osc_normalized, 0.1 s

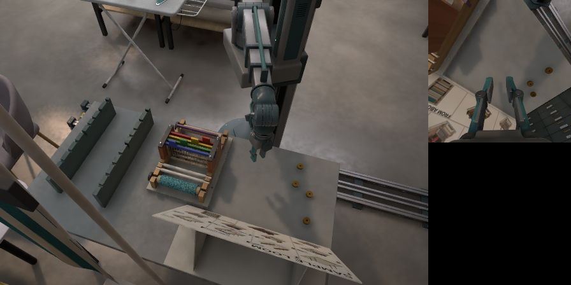R 197 607 162, 0 0 -100, -97 -23 0, 26. Base. Camera 491 1189 1109, -13 -58 -81, -97 22 -1

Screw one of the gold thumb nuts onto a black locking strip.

[-0.096, 0.047, -0.057, -0.001, 0.000, 0.143, 0.46, 0.000, 0.000, 0.000]
